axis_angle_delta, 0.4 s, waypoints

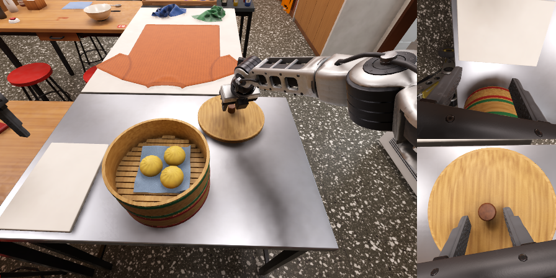R 657 -63 860, 43 10 -90, 25 -97 1, 50. L 342 410 1012, 0 -1 -100, 99 -15 0, 72. Base. Head 2 50. Camera 117 3 1323, 64 2 -77, 3 -100 0

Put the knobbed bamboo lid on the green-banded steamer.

right position: 1.0 0.2 -2.0; rotation: 0.01 -0.93 0.37 0.1; gripper: 6.0
base: 0.0 0.0 0.0
